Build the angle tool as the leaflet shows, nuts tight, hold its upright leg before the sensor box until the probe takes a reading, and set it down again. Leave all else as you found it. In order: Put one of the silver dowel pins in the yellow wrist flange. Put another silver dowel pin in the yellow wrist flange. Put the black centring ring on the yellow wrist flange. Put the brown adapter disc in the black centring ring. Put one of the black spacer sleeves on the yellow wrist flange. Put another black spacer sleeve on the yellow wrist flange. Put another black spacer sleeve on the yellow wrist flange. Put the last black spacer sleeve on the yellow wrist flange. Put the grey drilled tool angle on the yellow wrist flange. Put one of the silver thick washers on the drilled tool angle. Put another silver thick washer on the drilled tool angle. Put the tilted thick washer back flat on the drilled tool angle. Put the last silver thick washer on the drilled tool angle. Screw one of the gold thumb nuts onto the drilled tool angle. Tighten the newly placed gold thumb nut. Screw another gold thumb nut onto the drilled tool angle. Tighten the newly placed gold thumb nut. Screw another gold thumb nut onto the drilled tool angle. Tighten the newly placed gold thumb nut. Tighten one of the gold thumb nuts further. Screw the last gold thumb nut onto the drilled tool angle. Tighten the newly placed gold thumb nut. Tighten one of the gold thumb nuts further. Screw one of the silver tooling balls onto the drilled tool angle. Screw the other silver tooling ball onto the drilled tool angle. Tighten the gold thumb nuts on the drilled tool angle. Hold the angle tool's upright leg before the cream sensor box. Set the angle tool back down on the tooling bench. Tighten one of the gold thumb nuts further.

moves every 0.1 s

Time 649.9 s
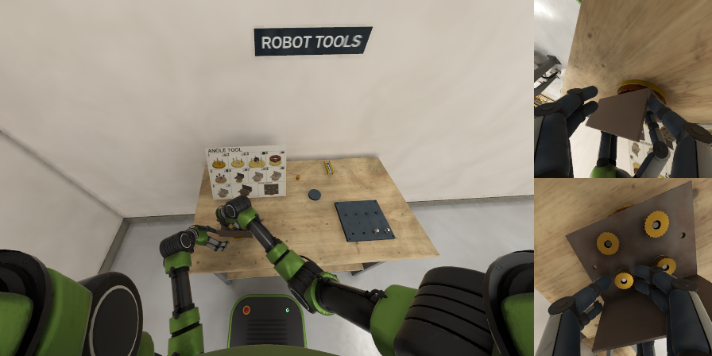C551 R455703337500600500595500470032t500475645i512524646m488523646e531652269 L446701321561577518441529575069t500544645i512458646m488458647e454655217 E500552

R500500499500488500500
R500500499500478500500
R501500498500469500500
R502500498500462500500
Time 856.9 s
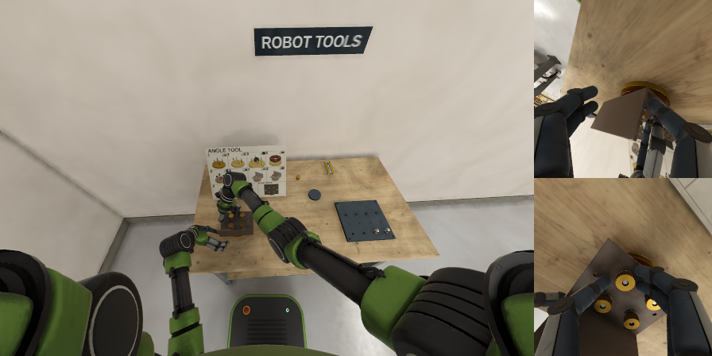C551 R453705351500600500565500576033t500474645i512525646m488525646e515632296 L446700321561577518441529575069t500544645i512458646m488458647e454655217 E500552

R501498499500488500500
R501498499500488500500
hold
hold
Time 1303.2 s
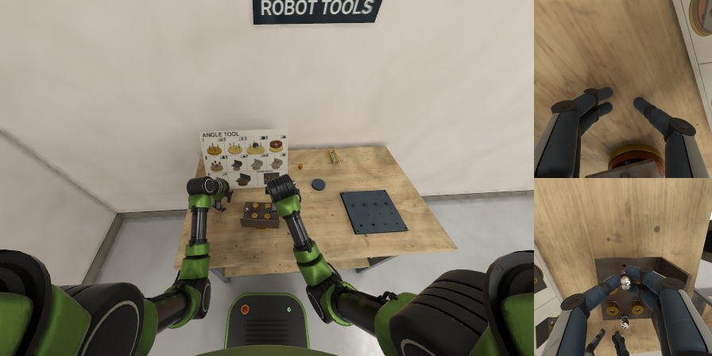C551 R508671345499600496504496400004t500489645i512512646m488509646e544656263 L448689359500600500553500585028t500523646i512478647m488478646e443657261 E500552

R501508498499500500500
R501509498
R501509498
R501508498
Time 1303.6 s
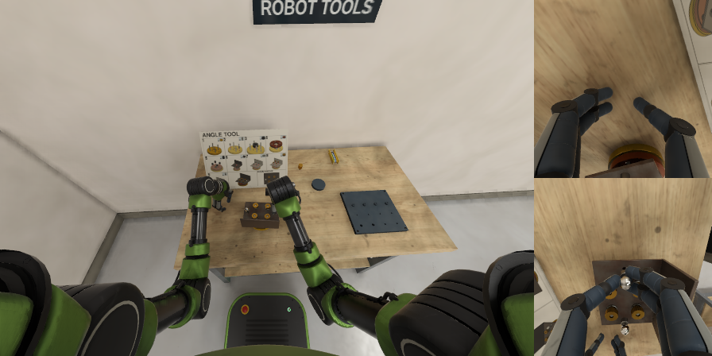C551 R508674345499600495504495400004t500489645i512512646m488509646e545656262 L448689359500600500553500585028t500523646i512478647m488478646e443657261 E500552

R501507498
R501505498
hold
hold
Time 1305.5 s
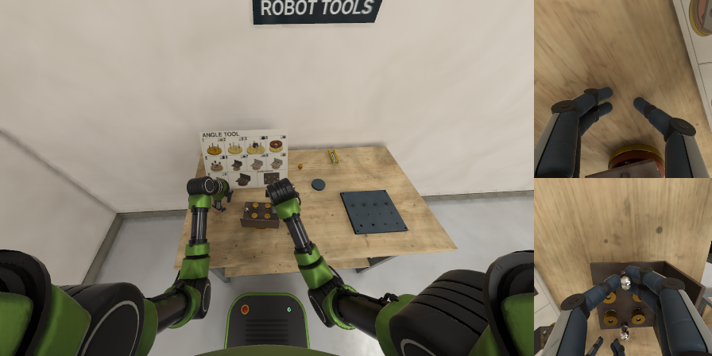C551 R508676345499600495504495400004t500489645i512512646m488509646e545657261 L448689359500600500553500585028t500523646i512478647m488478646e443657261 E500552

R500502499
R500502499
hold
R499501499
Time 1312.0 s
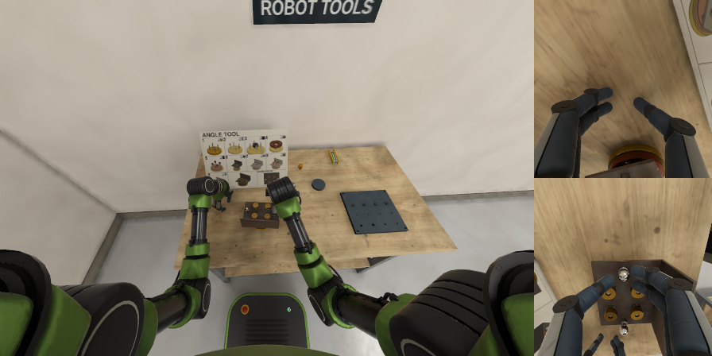C551 R508673345499600495504495400023t500480646i512519646m488520647e545656262 L448689359500600500553500585028t500523646i512478647m488478646e443657261 E500552

R500488500
hold
R500497499
hold
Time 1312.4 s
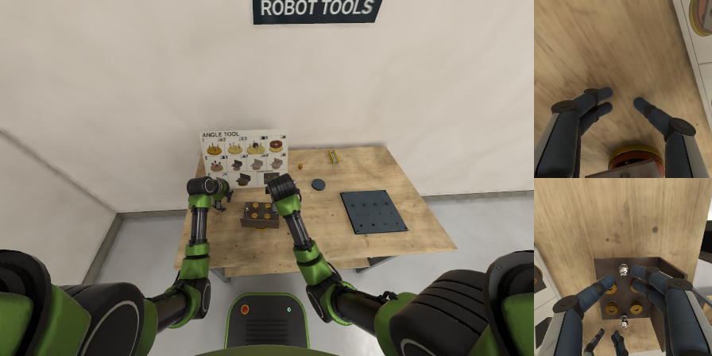C551 R508670345499600495504495400023t500480646i512519646m488520647e544656263 L448689359500600500553500585028t500523646i512478647m488478646e443657261 E500552

hold
hold
R497499500499501500500t500492500i500509501m500508500
R493499502498501500500t500483500i500517501m500516500
R487499504497502500500t500476500i500524500m500524500
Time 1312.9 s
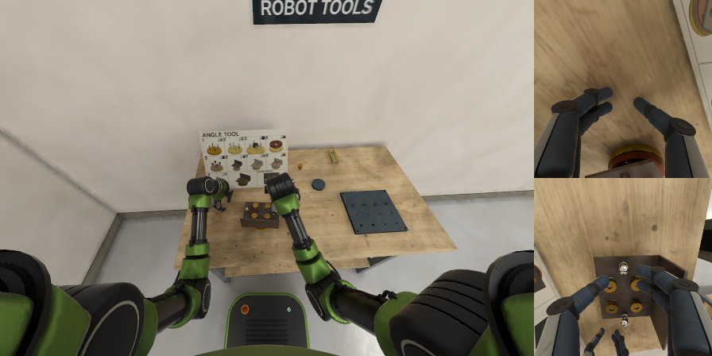C551 R507670345499600494503494400044t500468646i512530647m488530647e543656264 L448689359500600500553500585028t500523646i512478647m488478646e443657261 E500552

R482499506495503500500t500474500i500526500m500527500
R476500506493504499500t500476499i500525499m500525499
R472500505492505499500t500484499m500517499
R472502504492505499500
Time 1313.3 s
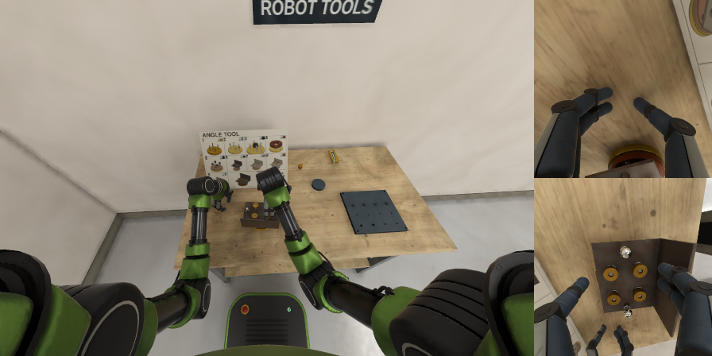C551 R499670347499599486499486401098t500442645i512557647m488557647e539653270 L448689359500600500553500585028t500523646i512478647m488478646e443657261 E500552

R475503502493504500500
R480504501495503500500m500501500
R485503499
R491502499
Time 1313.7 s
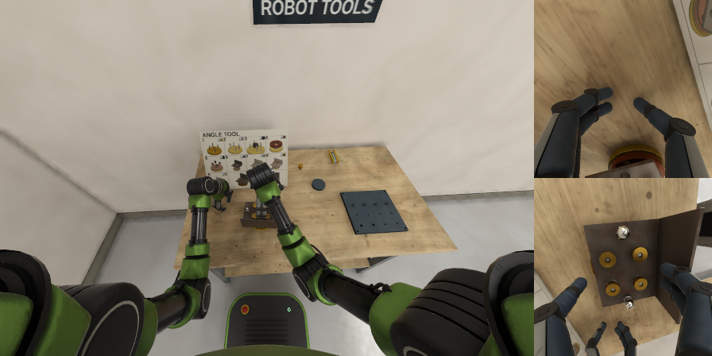C551 R493671347499598481495481402101t500440645i512558646m488559646e534651275 L448689359500600500553500585028t500523646i512478647m488478646e443657261 E500552

hold
hold
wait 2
R500502499
R500504499
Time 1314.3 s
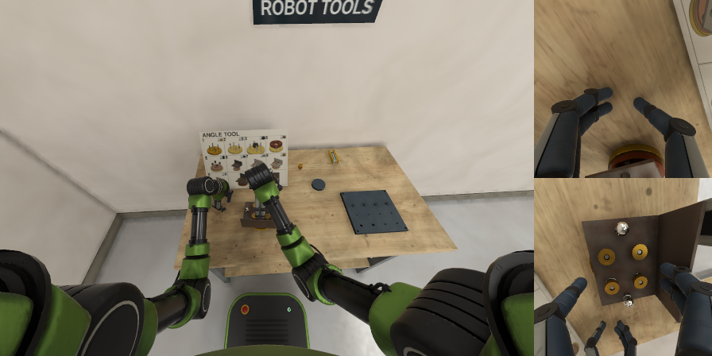C551 R492672347499598481495481402101t500440645i512558646m488559646e534651275 L448689359500600500553500585028t500523646i512478647m488478646e443657261 E500552

R500509499
R500512498
R500515498
R500515499
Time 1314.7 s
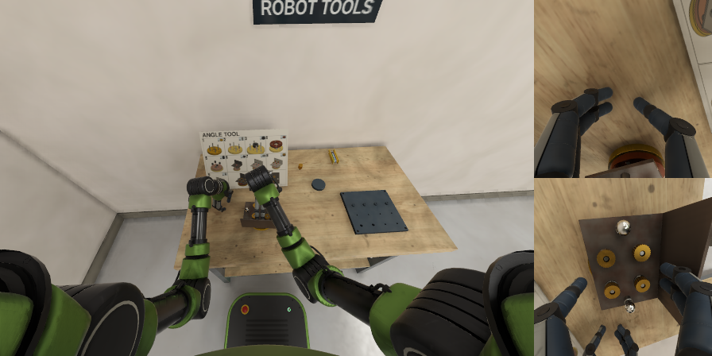C551 R492675347499598481495481402101t500440645i512558646m488559646e535651274 L448689359500600500553500585028t500523646i512478647m488478646e443657261 E500552

R500514500500500500500
R501512500
R501510499
R501508499
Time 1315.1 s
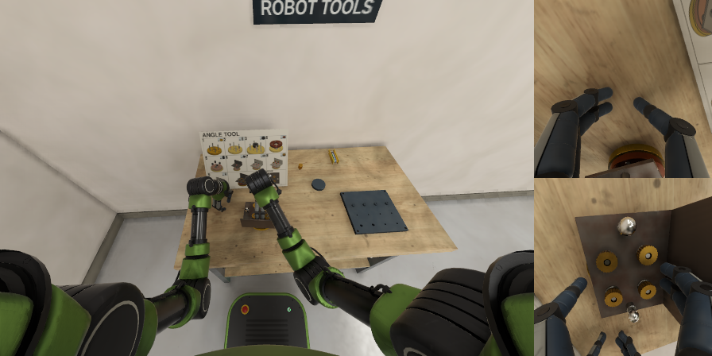C551 R492679348499598481495481402101t500440645i512558646m488559646e535652273 L448689359500600500553500585028t500523646i512478647m488478646e443657261 E500552

R500506499
R500505499
hold
hold
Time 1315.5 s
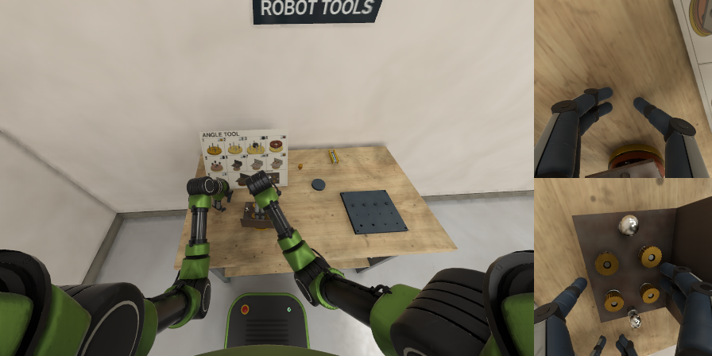C551 R492681347499598481495481402101t500440645i512558646m488559646e535652272 L448689359500600500553500585028t500523646i512478647m488478646e443657261 E500552

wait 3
R501500499
R502500499
hold
hold
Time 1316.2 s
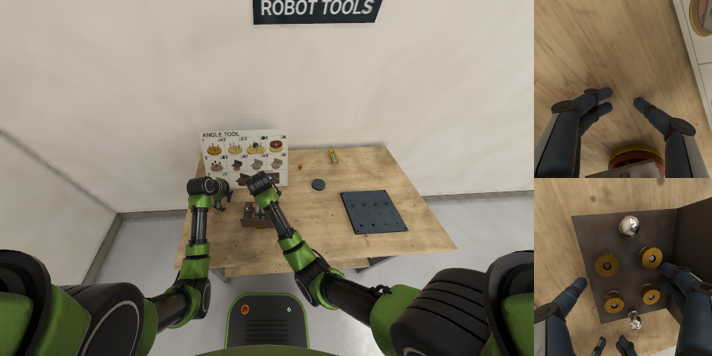C551 R492682347499598481495481402101t500440645i512558646m488559646e536652272 L448689359500600500553500585028t500523646i512478647m488478646e443657261 E500552

hold
hold
Rt500506500i500494500m500494500
hold
Rt500506500i500494500m500494500
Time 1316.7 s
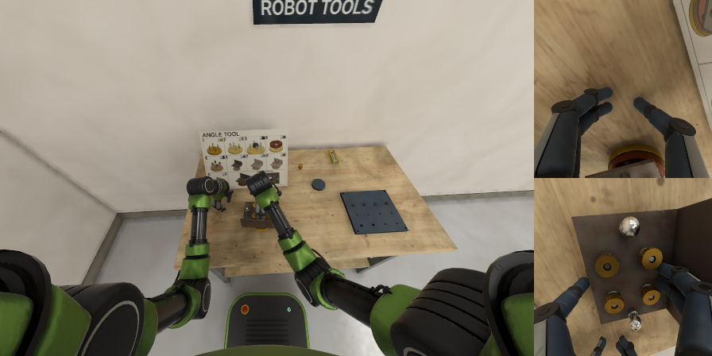C551 R492682347499598481495481402092t500445645i512554646m488554646e536652272 L448689359500600500553500585028t500523646i512478647m488478646e443657261 E500552

Rt500506500i500494500m500494500
Rt500506500i500494500m500494500
Rt500506500i500494500m500494500
Rt500506500i500494500m500494500
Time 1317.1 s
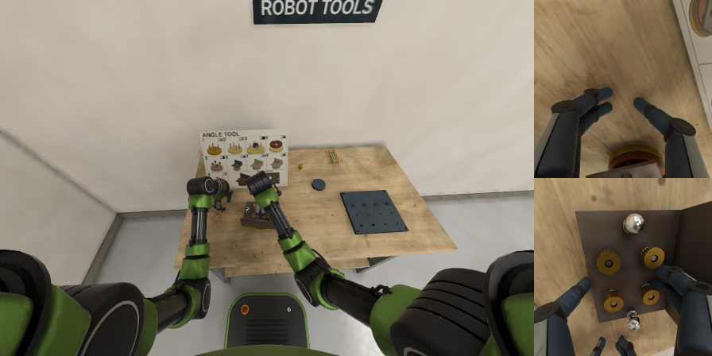C551 R492682347499598481496481402081t500449645i512547646m488548646e536652272 L448689359500600500553500585028t500523646i512478647m488478646e443657261 E500552

R501499499t500506500i500494500m500494500
Rt500506500i500494500m500495500
Rt500501500i500494500m500495500
Ri500495500m500495500
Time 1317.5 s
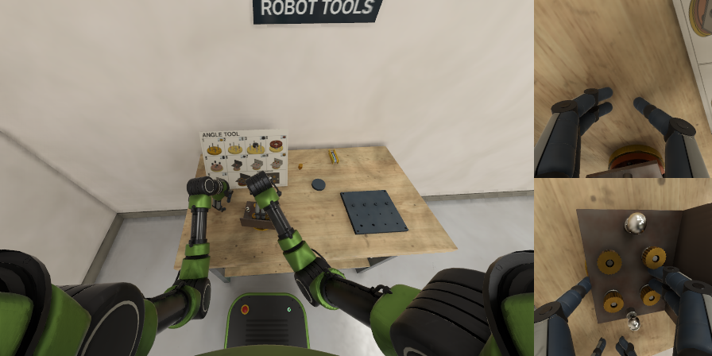C551 R492682347499598480496480402075t500450645i512541646m488543646e536652272 L448689359500600500553500585028t500523646i512478647m488478646e443657261 E500552

Ri500495500m500495500
Rt500501500i500495500m500495500
Ri500495500m500495500
Ri500495500m500495500
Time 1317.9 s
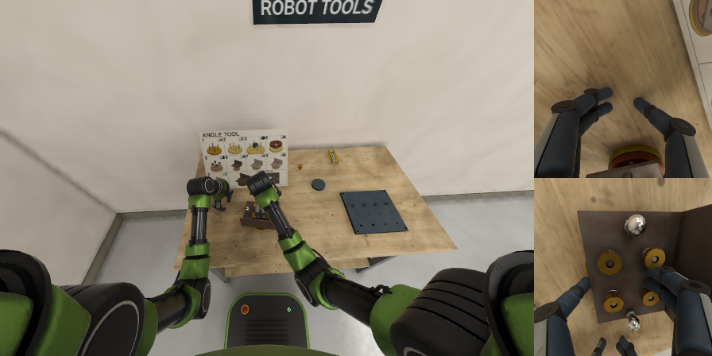C551 R492682347499598480495480402072t500448645i512536646m488538646e536652272 L448689359500600500553500585028t500523646i512478647m488478646e443657261 E500552

Rt500501500i500495500m500495500
Ri500495500m500495500
Ri500495500m500495500
Ri500496500m500495500
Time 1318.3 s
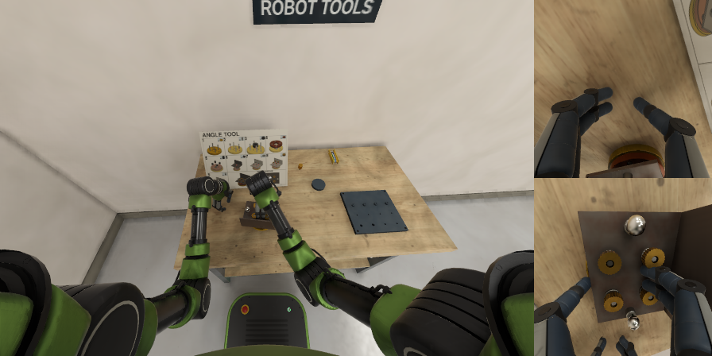C551 R492682348500598481495481402067t500448645i512531646m488533647e535652272 L448689359500600500553500585028t500523646i512478647m488478646e443657261 E500552

Ri500496500m500495500
Ri500496501m500501500
Ri500497501m500502500
Ri500497501
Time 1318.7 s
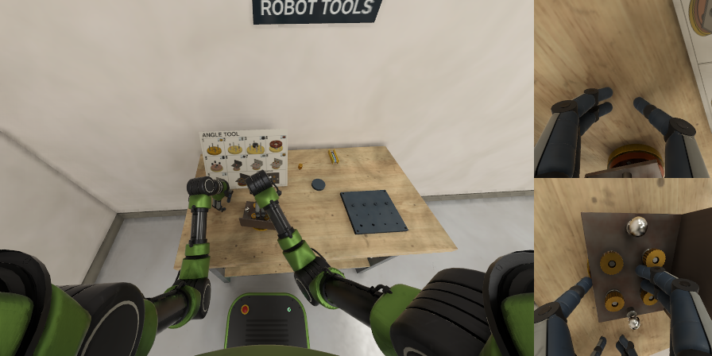C551 R492681348499598480495480402063t500448645i512525646m488532647e535652272 L448689359500600500553500585028t500523646i512478647m488478646e443657261 E500552

Ri500495500
Ri500495500
Ri500495500
Ri500496500
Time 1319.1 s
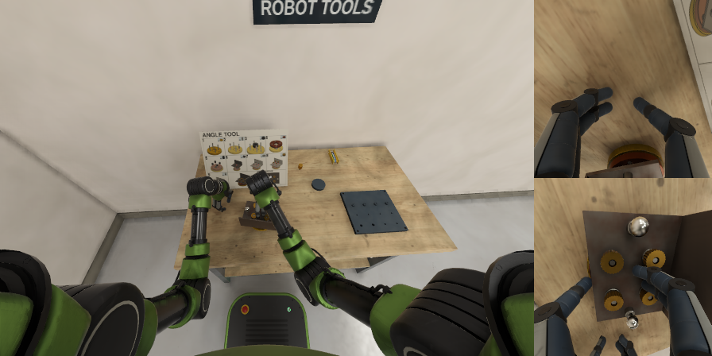C551 R492681348499598480496480402062t500448645i512521646m488533647e535652273 L448689359500600500553500585028t500523646i512478647m488478646e443657261 E500552

Ri500496501
Ri500496501
Ri500496501
Ri500495500
Ri500495500
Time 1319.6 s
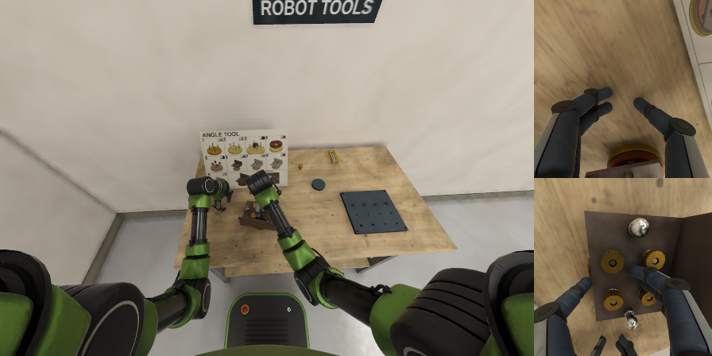C551 R492681348500598480496480402059t500448645i512516646m488533647e535652273 L448689359500600500553500585028t500523646i512478647m488478646e443657261 E500552

hold
Ri500496501
hold
Ri500496501
Ri500495500
Ri500495500
Ri500497500
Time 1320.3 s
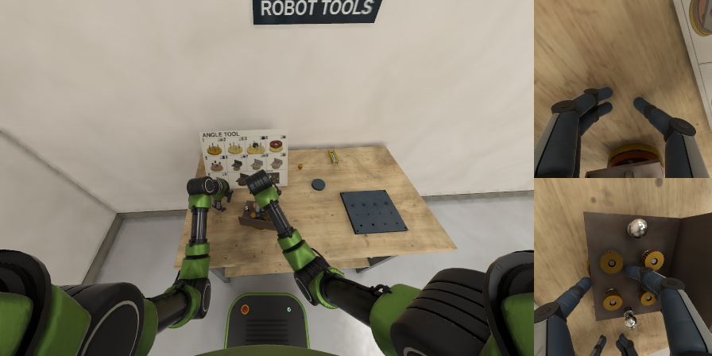C551 R492681348499598481495480402057t500448645i512511646m488533647e535652273 L448689359500600500553500585028t500523646i512478647m488478646e443657262 E500552

Rt500509500i500495498m500494499
Rt500517500i500491497m500488498
Rt500524498i500486494m500483496
Rt500522498i500487495m500485496
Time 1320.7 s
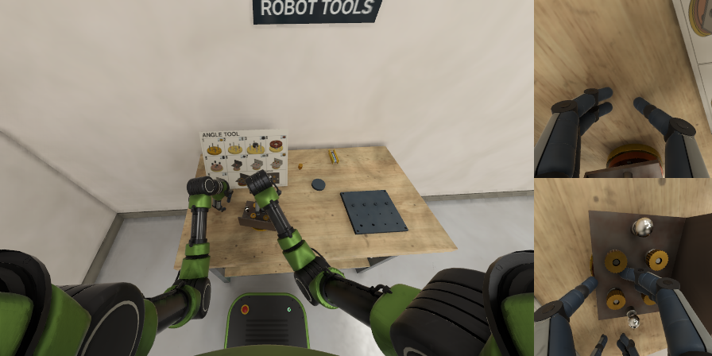C551 R492681348499598481495481402035t500459645i512501642m488520644e535652272 L448689359500600500553500585028t500523646i512478647m488478646e443657261 E500552

Rt500521497i500488496m500488497
Rt500518497i500490498m500491499
Rt500517497i500490499m500492499
Rt500513498i500496499m500492499
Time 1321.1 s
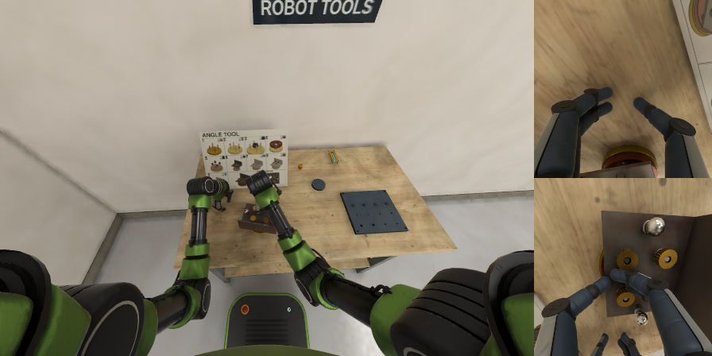C551 R492681348499598483495483402010t500475642i512492641m488512643e535652272 L448689359500600500553500585028t500523646i512478647m488478646e443657261 E500552

Rt500510499i500495498m500491498
Rt500509499m500491498
Rt500508499i500498499m500491497
Rt500508499m500493498
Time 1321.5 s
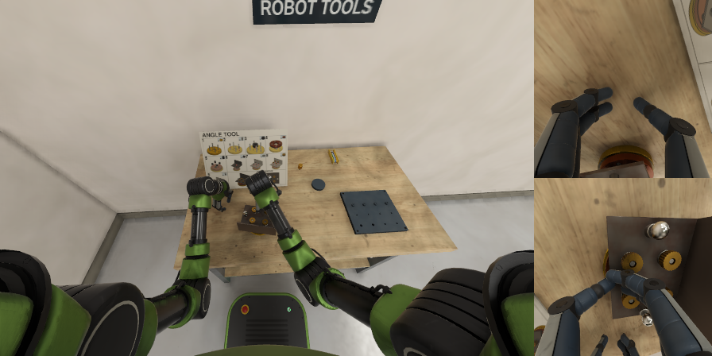C551 R492681348500598482495482402000t500482641i512487639m488503642e535652272 L448689359500600500553500585028t500523646i512478647m488478646e443657261 E500552

Rt500507499i500501501m500495499
Rt500506499m500496499
Rt500505499m500496499
Rt500505499m500496499
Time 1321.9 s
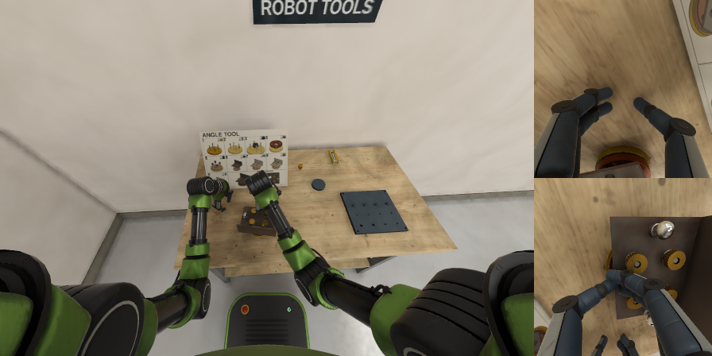C551 R492681348499598482495482402000t500487640i512487639m488499641e535652272 L448689359500600500553500585028t500523646i512478647m488478646e443657261 E500552

hold
hold
Rt500503499m500499500
Rm500499500
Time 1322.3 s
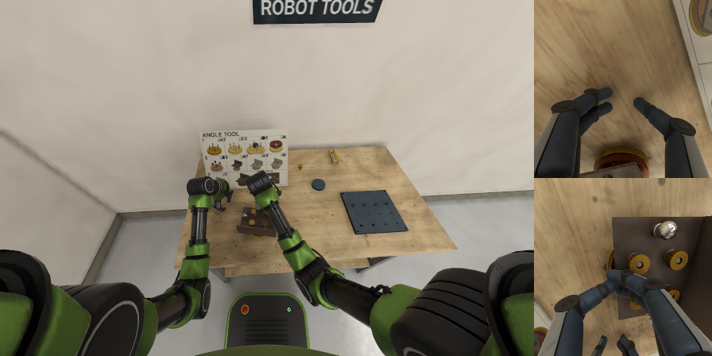C551 R492681348499598481495481402000t500489640i512487640m488496640e535652272 L448689359500600500553500585028t500523646i512478647m488478646e443657261 E500552

hold
Rt500502500
hold
Rt500490506i500513507m500511506
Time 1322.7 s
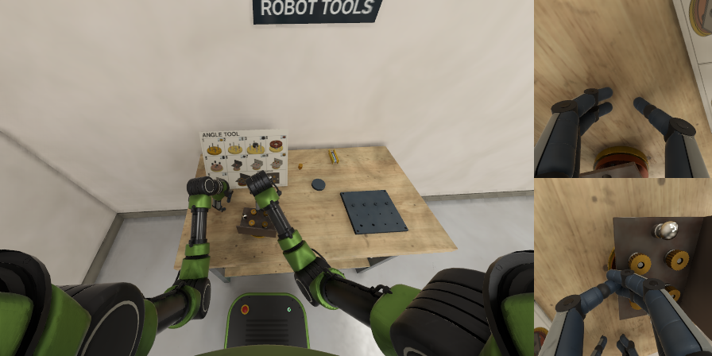C551 R492681348499598481495481402000t500490640i512488640m488495640e536652272 L448689359500600500553500585028t500523646i512478647m488478646e443657261 E500552

Rt500497503i500508504m500506504
Rt500505500i500504501m500499501
Rt500513495i500497497m500492497
Rt500512495m500491496
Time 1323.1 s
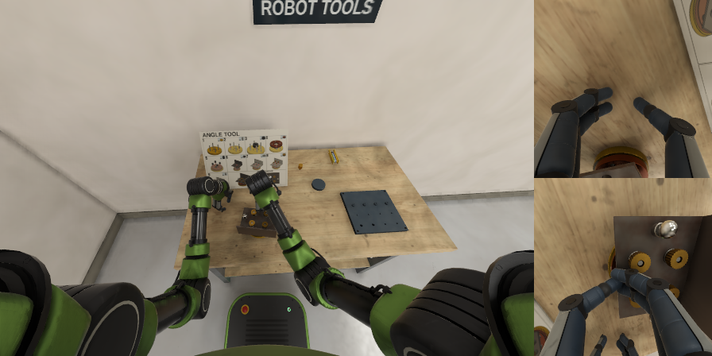C551 R492681348499598481495481402000t500492641i512492641m488496642e536652273 L448689359500600500553500585028t500523646i512478647m488478646e443657261 E500552

Ri500495497
Rt500505498i500499499
Rm500497500
Rm500498500
Rt500501500
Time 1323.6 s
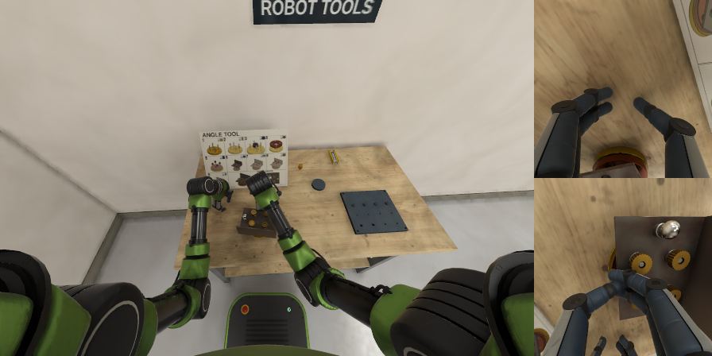C551 R492682348499598481495481402000t500499638i512490640m488491640e536652272 L448689359500600500553500585028t500523646i512478647m488478646e443657261 E500552

R501497499t500501500 L501497499
R501491499e500491501 L501491499e500491500
R501482499t500501500e500482501 L501482499e500482500
R501473500e500474501 L500472499e500474501
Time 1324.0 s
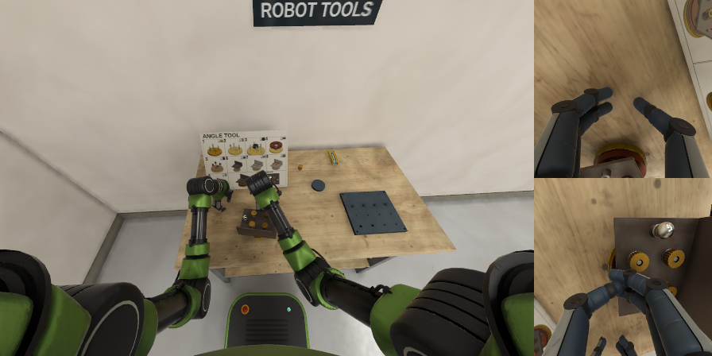C551 R492681347499598481495481402000t500500638i512490640m488490640e536653272 L448688359500600500553500585028t500523646i512478647m488478646e443658261 E500552

R501466499e499470503 L500466499e500471502
R500466499e499470502 L500466499e500471502
R500467499t500501500e499470502 L501467499e500471502
R500470499e499471501 L501470499e500471501
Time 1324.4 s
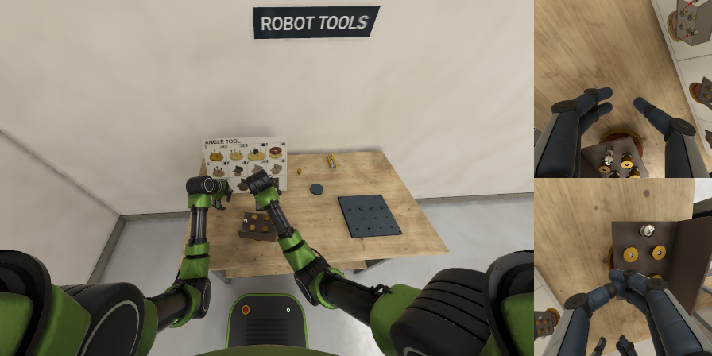C551 R492680348499598481495481402000t500500638i512490640m488491640e535653273 L448687359500600500553500585028t500523646i512478647m488478646e443658261 E500552

R501471499e500471501 L501471499e500471501
R501470499e500471501 L500470499e500471501
R501471499e500471501 L500471499e500471501
R501472499e500471501 L500472499e500471500
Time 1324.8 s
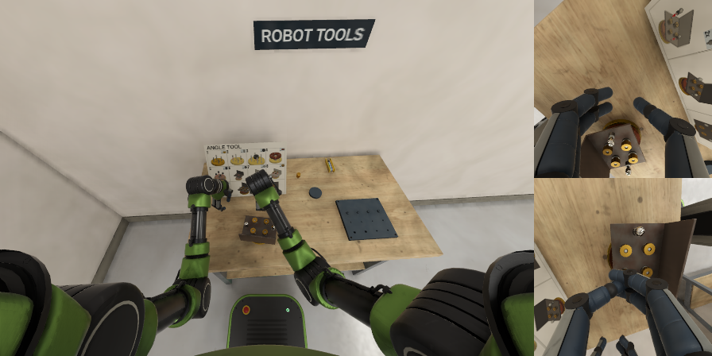C551 R492680347499598481495481402000t500500638i512490640m488491640e535653273 L448687359500600500553500585028t500523646i512478647m488478646e443658261 E500552

R500477499e501472499 L501477499e500471499
R500485499 L501485499
L501492499
hold
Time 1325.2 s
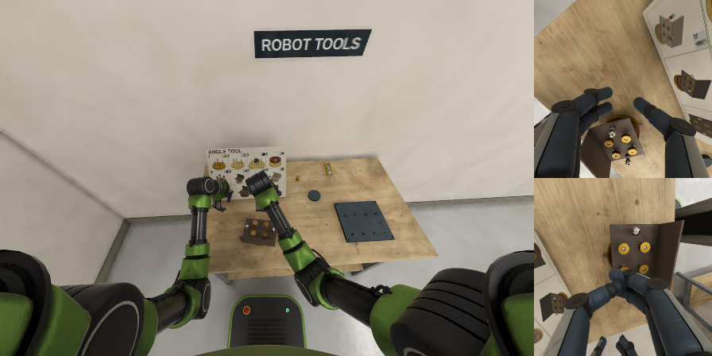C551 R492682348499598481495481402000t500500638i512490640m488491640e536652272 L448689359500600500553500585028t500523646i512478647m488478646e443657261 E500552

hold
hold
R501499499 L500499499
Re501495500 Le500495499
Re501492499 Le500491498
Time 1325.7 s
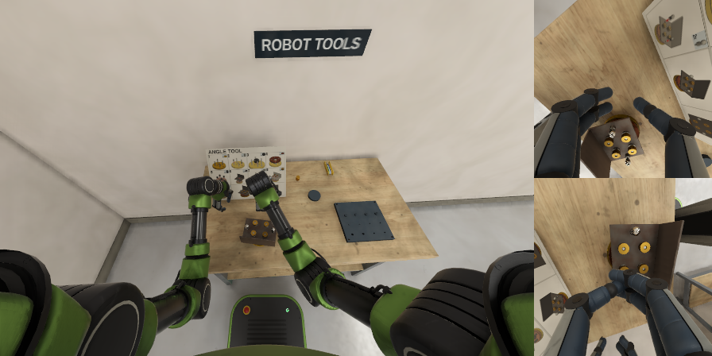C551 R492682347499598481495481402000t500500638i512490640m488491640e536652272 L448689359500600500553500585028t500523646i512478647m488478646e443657261 E500552

Re502487498 L501500499e500487497
Re502485497 Le500484496
Re503482496 Le500481496
Re503479496 Le500478496
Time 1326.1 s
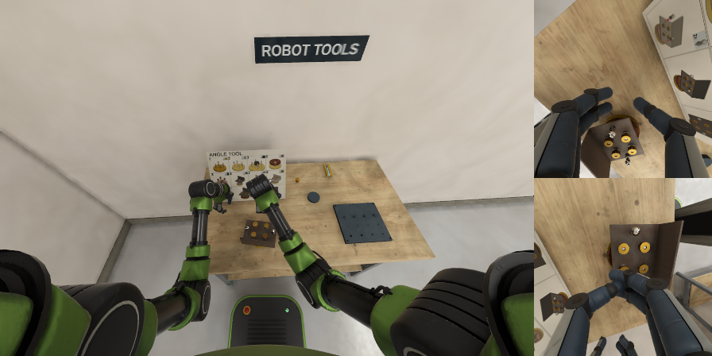C551 R492687347499598481495481402000t500500638i512490640m488491640e536654271 L448694359500600500553500585028t500523646i512478647m488478646e443658260 E500552

Re503477496 Le500476496
R501500499e503475496 Le500474496
Re503474496 Le500473496
Re503473496 Le500472497
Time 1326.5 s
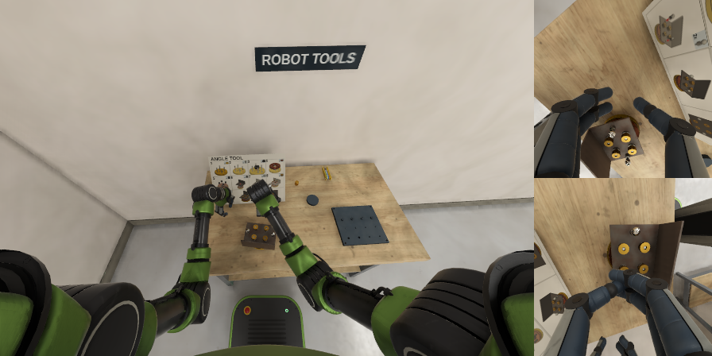C551 R492696348499598480495480402000t500500638i512490640m488491640e537654269 L448703359500600500553500585028t500523646i512478647m488478646e443658258 E500552

Re502473497 Le500472497
Re502473497 Le500472498
Re501474498 Le500473499
Re501475499 Le500475500
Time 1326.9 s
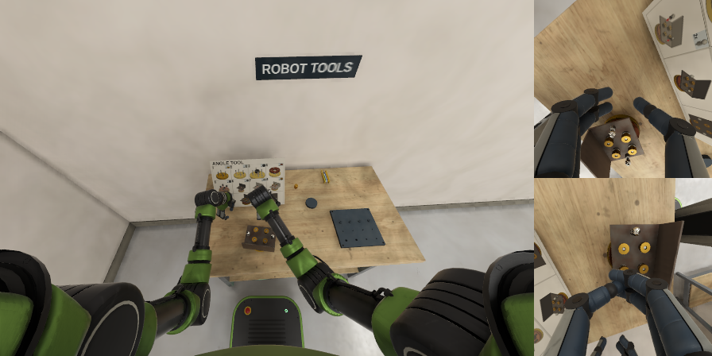C551 R492704348499598480495480402000t500500638i512490640m488491640e538655268 L448712359500600500553500585028t500523646i512478647m488478646e443659258 E500552

Re501478499 Le500478500
Re500481500 L500498499e500481500
hold
R501498499e500489500 Le500489501
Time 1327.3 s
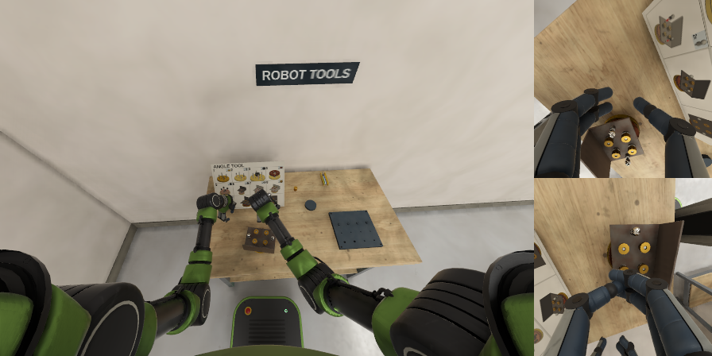C551 R492710348499598481495480402000t500500638i512490640m488491640e538654268 L448717359500600500553500585028t500523646i512478647m488478646e443658257 E500552

hold
hold
hold
hold
R501500496500505500500 L503498495500499499500t500501500m500499501
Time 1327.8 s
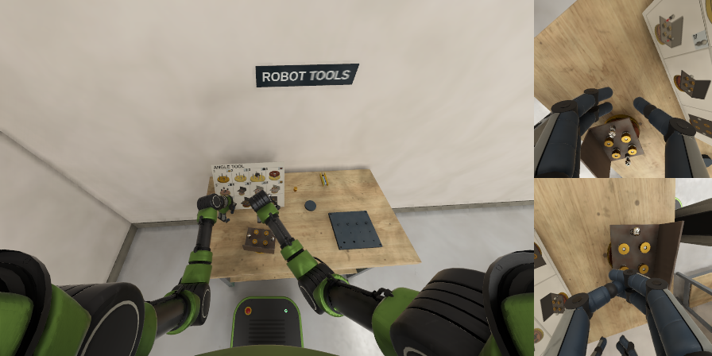C551 R492711348499598481495481402000t500500638i512490640m488491640e538654268 L448718359500600500553500585028t500523646i512478647m488478646e443657257 E500552

R502502493501510499500t500497501i500506502m500505502 L505497490499497496500
R503503490502517498500t500486505i500519505m500519505 L507496483497494492500m500499500
R504504489502520498500t500478507i500524506m500524506 L509494477496491487500
R504504489502523498500t500478506i500529506m500529506 L511494472494489484500
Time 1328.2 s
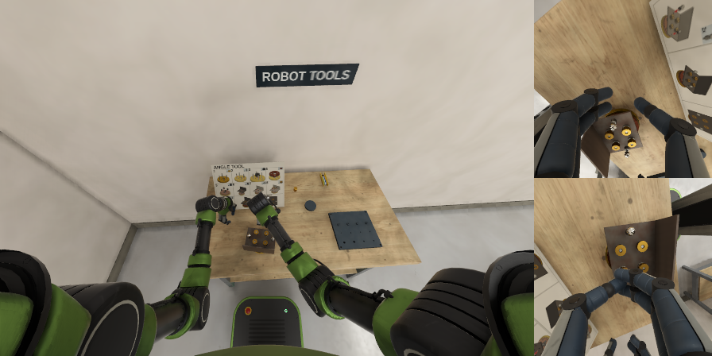C551 R493712345498598482481482403000t500493641i512501642m488501643e539654266 L449718355507600498549498587029t500524646i512478647m488477647e443658254 E500552

R504504489502523498500m500522504 L513494469493488481500
R504504489502524497500 L513495468493487480500
R504504489502524497500 L513495467493487480500
R504505489502524497500 L513496467493487480500
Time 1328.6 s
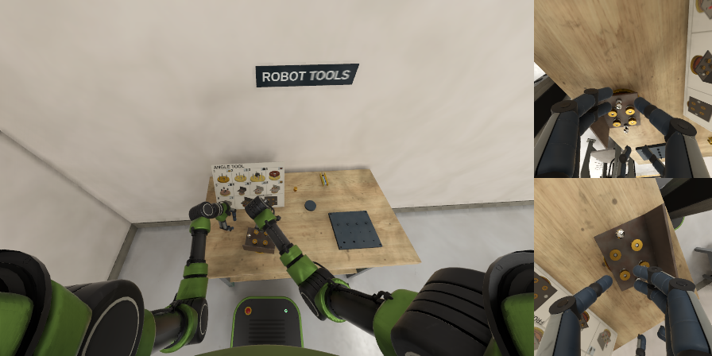C551 R494714343496599485460485410028t500477645i512522646m488522647e539655265 L453716347526596494537496593030t500524646i512478647m488477647e443659247 E500552

R503505488502523497500 L513495467493487480500
R503505488502523497500 L514495467493487480500
R503505489502523498500 L514496466493487481500
R504505489502524498500 L515498466493488483500
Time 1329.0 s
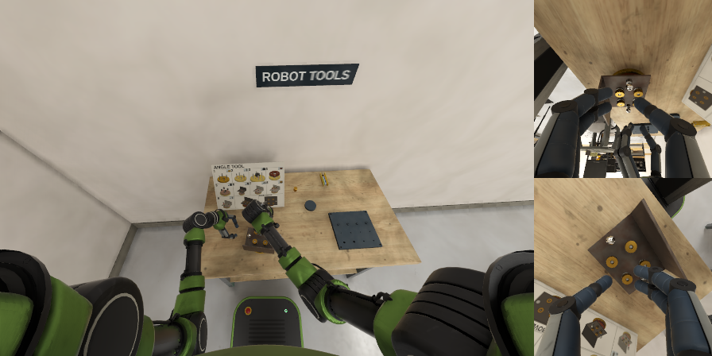C551 R495716339495599488435488425029t500476645i512523646m488523647e539655264 L459715335549587492521497598030t500524646i512478647m488477647e445659238 E500552

R504505490502524498500 L516500467494490485500
R504504490502524497500 L517505471
R503504490502523497500 L517510476
R503504489502523497500 L516514481499499498500
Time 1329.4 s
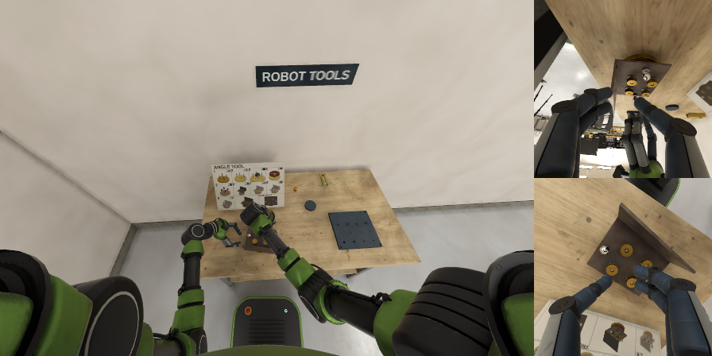C551 R496717336495600492417492444029t500476645i512523646m488523647e538655264 L464716326561579493512500599030t500524646i512478647m488477647e447658229 E500552

R503505488502523497500 L514516485
R503506488502524497500 L512514489
R502506489502524498500 L510512492
R502507491502524498500 L508510493
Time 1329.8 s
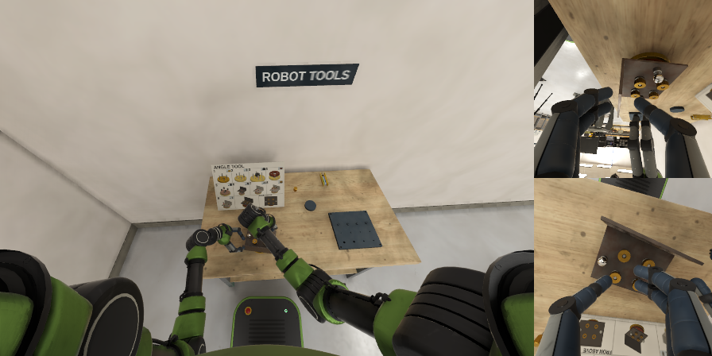C551 R496719333497600496406495467029t500476645i512523646m488523647e537655264 L468720322561579492512500599030t500524646i512478647m488477647e447657226 E500552

R502508492502524498500 L506508495
R501510493502523497500
R501511492502523497500
R501514492501520498500
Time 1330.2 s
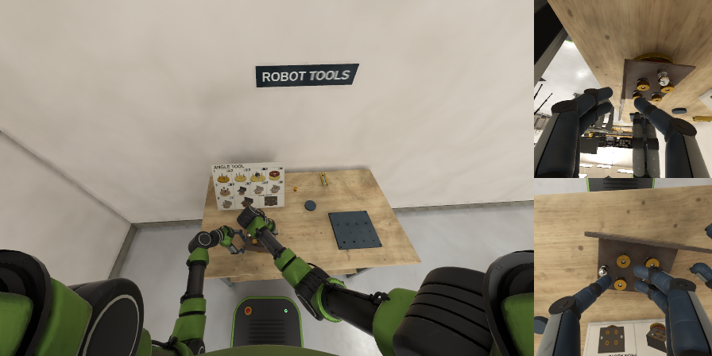C551 R497722331498600498401498489029t500476645i512523646m488523647e535654265 L469722321561579492512500599030t500524646i512478647m488477647e447657225 E500552

R501516492501517499500
R501516493501512499500
R501515494
R501512495
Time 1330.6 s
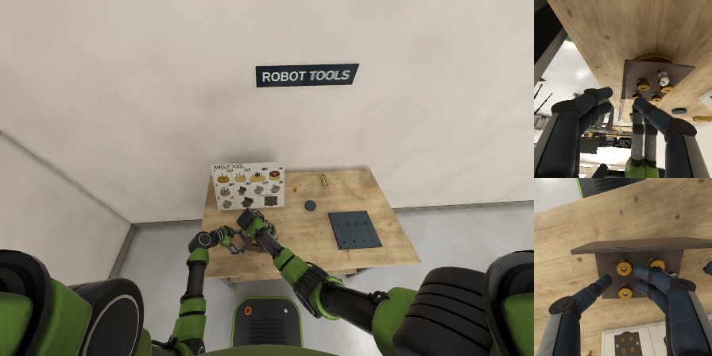C551 R497728329500600500400500508029t500476645i512523646m488523647e534654266 L469722321561579492512500599030t500524646i512478647m488477647e447657225 E500552

R501509496
R500505498
hold
hold
